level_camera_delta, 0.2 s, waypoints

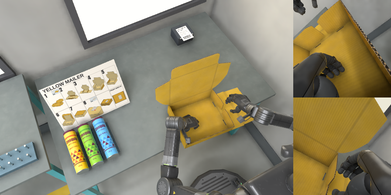R 404 1199 575, -23 96 19, -31 -26 91, 34, tips 15 22 124, 21 71 125, 3 72 126, -13 72 121, -27 73 109. L 190 1314 485, -1 100 0, -88 -1 -47, 60, tips 15 -9 124, 21 -84 125, 4 -84 125, -13 -84 122, -28 -87 109. Base. Camera 2112, -3 88 47, 100 4 0

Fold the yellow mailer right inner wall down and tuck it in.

R504500506499496498507t500494500i500506500m501506499r500506500l500505500 L499508498498500502503t500500500i500502500m499493502r500500500l500500500 B500500500
